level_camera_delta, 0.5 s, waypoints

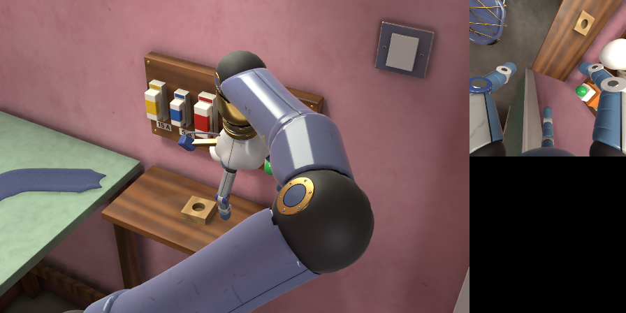R 15 638 769, 3 98 22, 50 -20 84, 111, tips 0 -63 147, 55 32 147, -55 32 147. Camera 1672, 0 60 80, 100 0 0

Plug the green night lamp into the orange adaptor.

done
